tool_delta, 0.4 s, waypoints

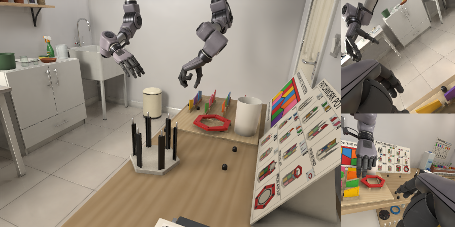R -156 243 1056, 46 89 -2, 43 -24 -87, 96, tips 15 -12 123, 26 105 124, 5 106 125, -16 106 122, -40 102 103. L 98 278 998, -1 100 -1, 92 0 -39, 31, tips 15 -24 124, 23 -70 125, 5 -70 125, -11 -40 66, -27 -38 60. Base. Camera 426, 1 39 92, 100 -2 0

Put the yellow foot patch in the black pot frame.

Rt500500500i500500500m500500500r500500500 L527502572499501500501t500500500i500500500m500500500r500499500l500501500 B500500500
